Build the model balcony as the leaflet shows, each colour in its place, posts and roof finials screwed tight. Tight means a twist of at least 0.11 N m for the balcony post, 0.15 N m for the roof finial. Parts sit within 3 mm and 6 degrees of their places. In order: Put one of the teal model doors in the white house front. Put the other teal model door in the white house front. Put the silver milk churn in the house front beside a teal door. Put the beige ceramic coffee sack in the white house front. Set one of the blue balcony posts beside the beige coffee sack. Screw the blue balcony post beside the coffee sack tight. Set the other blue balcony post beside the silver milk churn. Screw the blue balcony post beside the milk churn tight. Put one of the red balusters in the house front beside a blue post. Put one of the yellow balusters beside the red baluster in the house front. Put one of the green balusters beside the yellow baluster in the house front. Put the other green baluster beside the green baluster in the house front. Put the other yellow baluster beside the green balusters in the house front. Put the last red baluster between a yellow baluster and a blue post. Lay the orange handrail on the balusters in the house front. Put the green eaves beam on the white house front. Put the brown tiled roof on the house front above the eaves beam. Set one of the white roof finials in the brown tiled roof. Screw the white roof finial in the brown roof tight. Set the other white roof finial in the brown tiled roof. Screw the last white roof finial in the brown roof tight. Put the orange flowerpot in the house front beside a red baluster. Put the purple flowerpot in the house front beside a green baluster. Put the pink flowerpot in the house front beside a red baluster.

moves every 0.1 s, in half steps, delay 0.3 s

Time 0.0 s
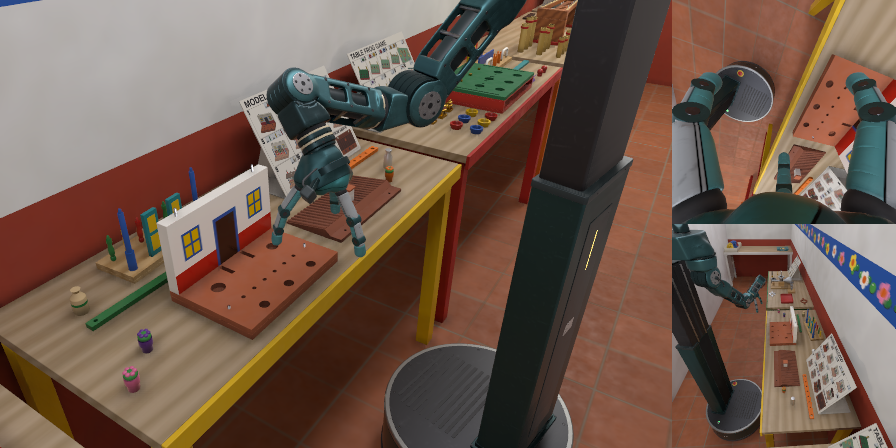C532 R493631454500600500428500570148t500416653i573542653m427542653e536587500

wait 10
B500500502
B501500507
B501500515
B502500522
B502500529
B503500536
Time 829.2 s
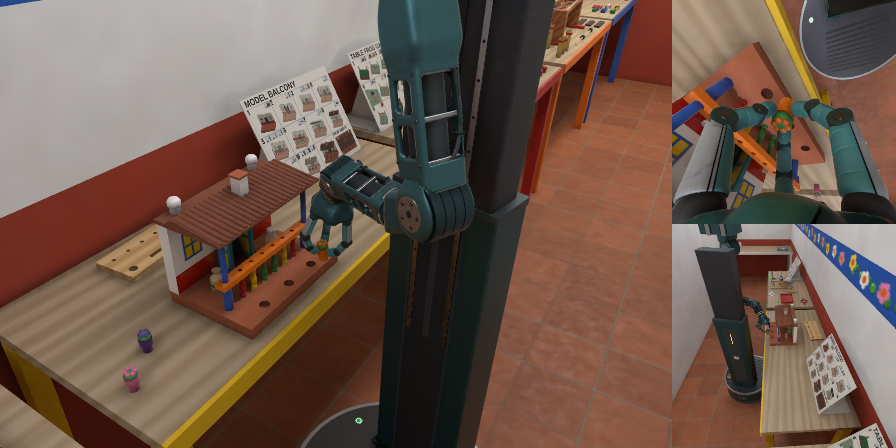C532 R493670499483598512494511401023t500481652i516509652m481511652e534598420

Rm506495497
Rm506495497
Rm506495497
Rm506495497
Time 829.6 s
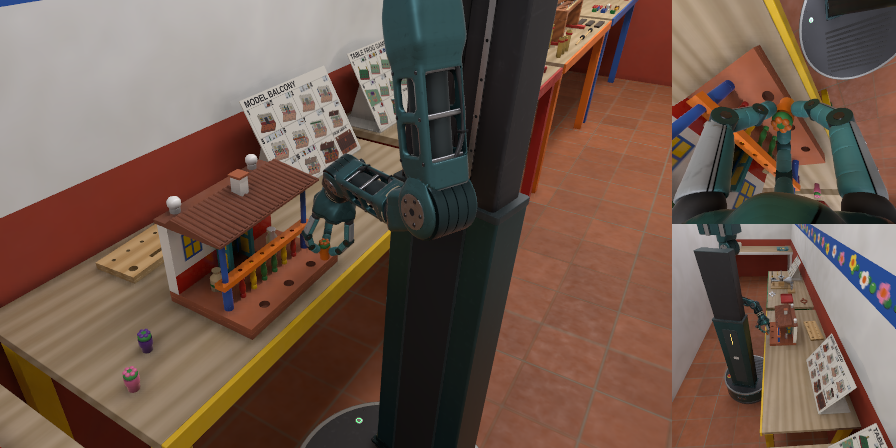C532 R493670500482598511495510401023t500481652i516509652m481511652e534598420

Rm506495497
Rm506495497 B500500500
R496502500m506495497
R492504505m506495497
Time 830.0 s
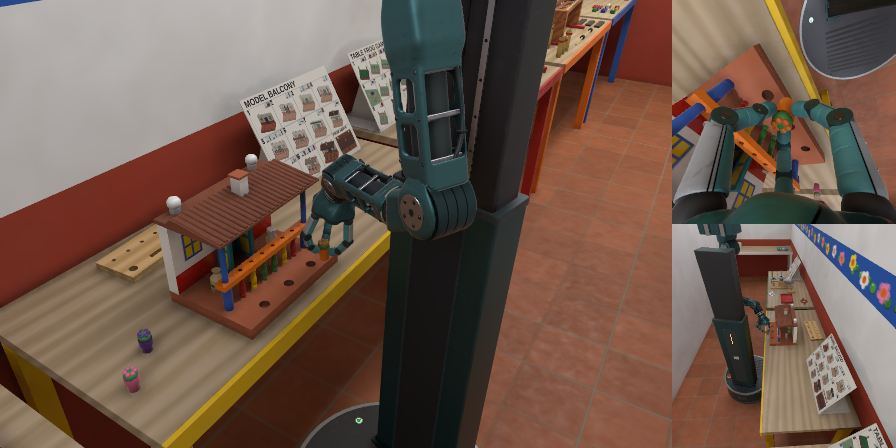C532 R493670500482598511495511401023t500481652i516509652m481511652e534598420

R489508511m506495497
R484514518m506495497
R478516522m506495497
R476518524m506495497
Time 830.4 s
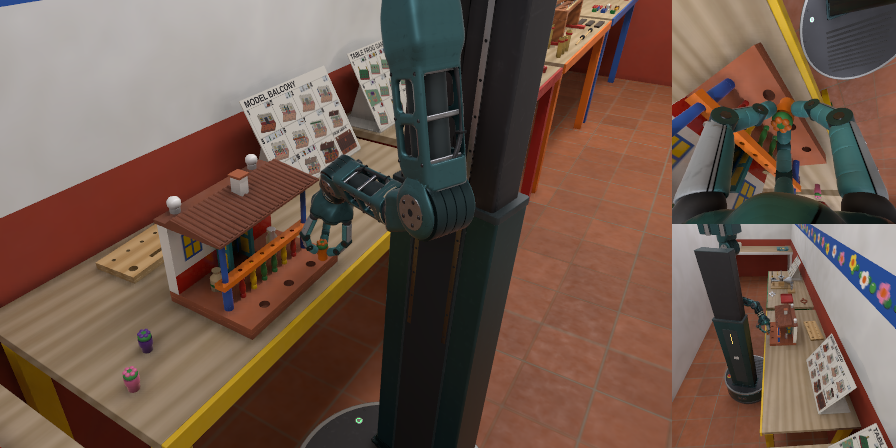C532 R492670500482598511495511401023t500481652i516509652m481511652e534599421

R476520522498502498500m506495497
R480520520m506495497
R487518513m506495497
R494516505m506495497
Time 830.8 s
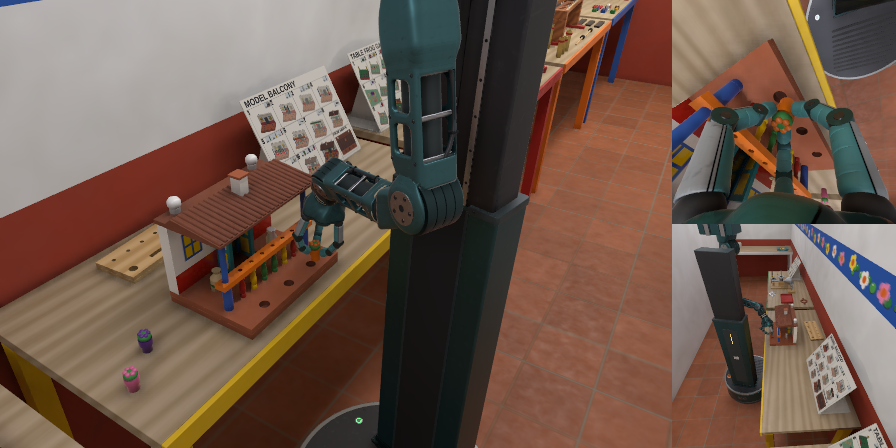C532 R488674505482598511495510401023t500481652i516509652m481511652e531601427

R498510500m506495497
Rm506495497
Rm506495497
Rm506495497
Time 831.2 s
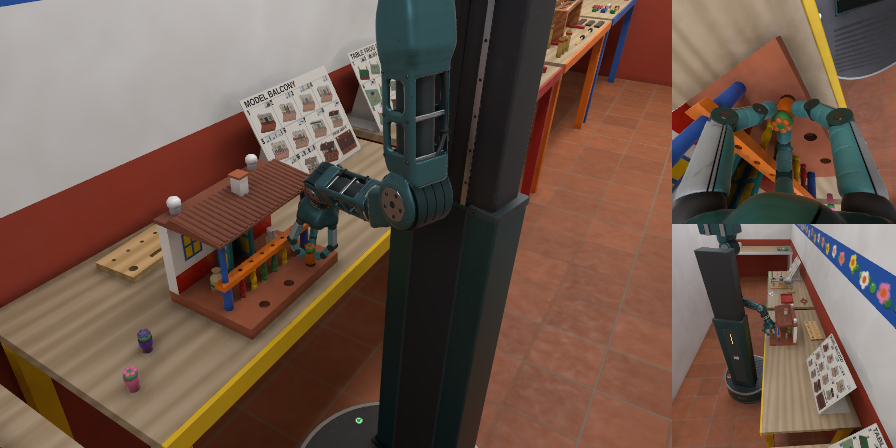C532 R485678507483598510494509401023t500481652i516509652m481511652e528602432

Rm506495497
Rm506495497
R500502502m506495497
R500504500m506495497
R500506500m506495497
R500506500m506495497
R500504500m506495497
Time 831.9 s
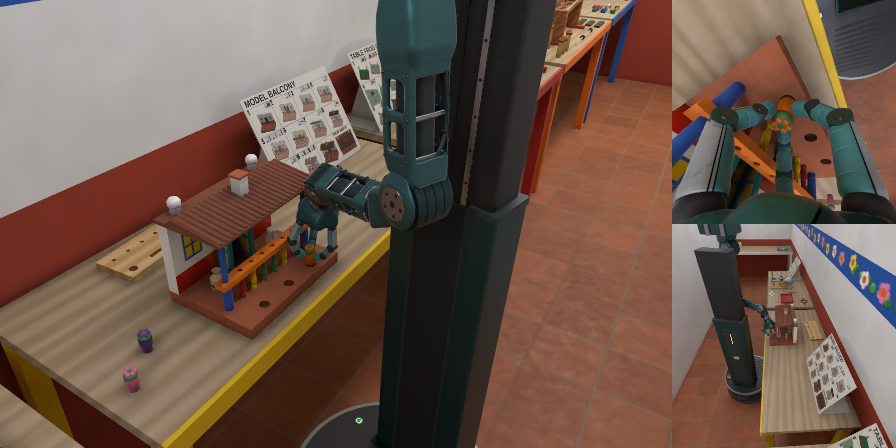C532 R485678507483598510494510401023t500481652i516509652m481511652e528602432

R500504500m506495497
R500506500m506495497
R500504500m506495497
R500504498m506495497
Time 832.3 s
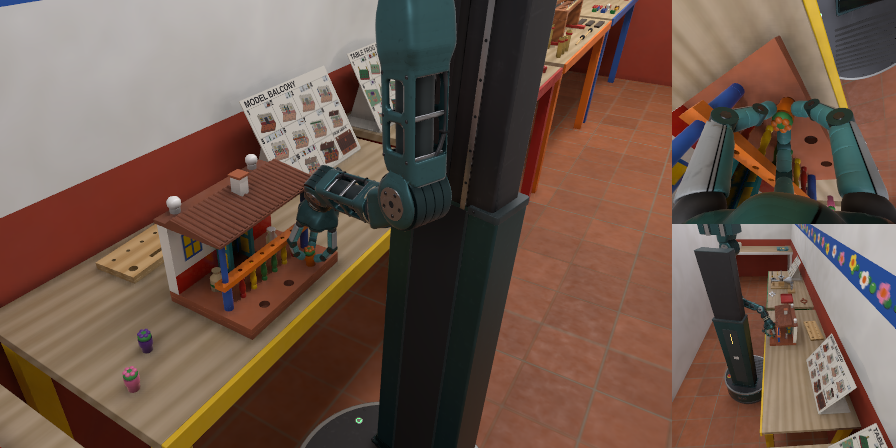C532 R485680508483598510494510401023t500481652i516509652m481511652e528602432

R500506498m506495497
R500506500m506495497
R500504500m506495497
R500504500m506495497
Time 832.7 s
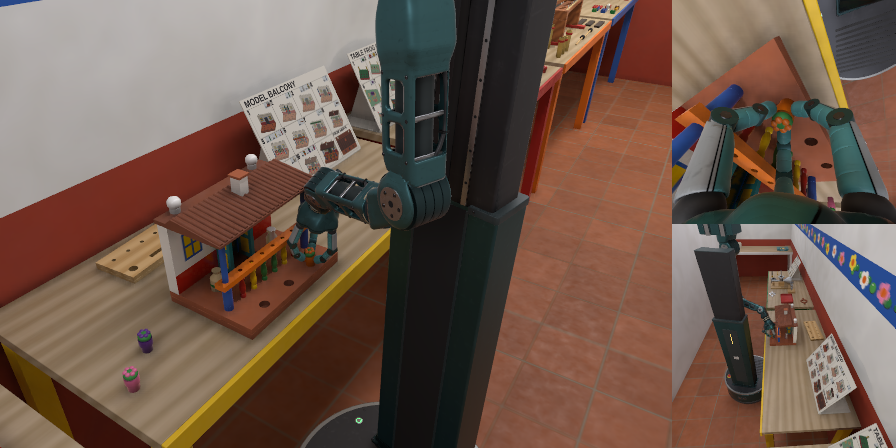C532 R485680508483598511494510401023t500481652i516509652m481511652e528602433

R500506500m506495497
R500506500m506495497
R500500500m506494497
Ri493496497m507494497
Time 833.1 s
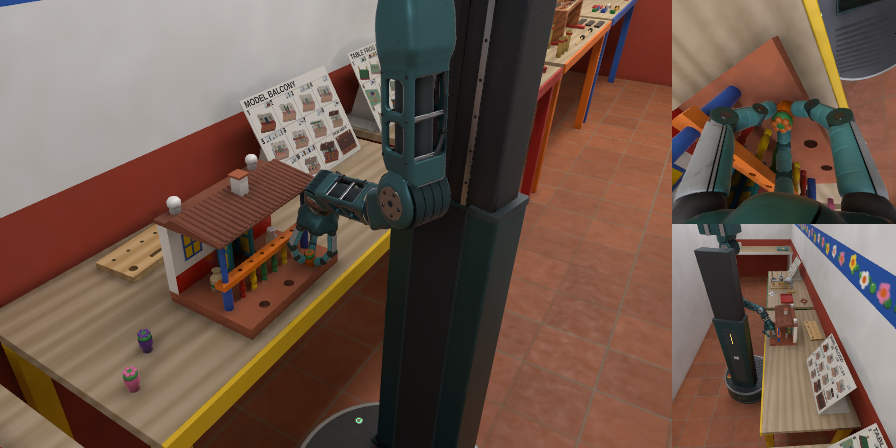C532 R485682507483598510494510401023t500481652i516509652m481511652e528602433

Rm507494497
Rm507494497
Rm507494497
Rm507494497
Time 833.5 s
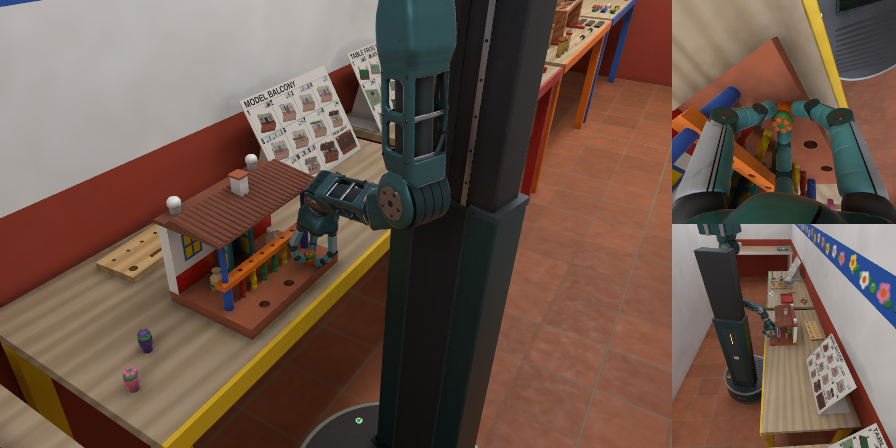C532 R485682507483598510494510401023t500481652i516509652m482511651e528602433

Rt500504498i494497497m505495497
Rt500502499i498499499m502498499
Rt500499500i501500500m499500500
Rt500499500i501501500
Rt500498500i502501500m498501500
Rt500498500i502501500m498501500
Rt500494500i505503500m495503500
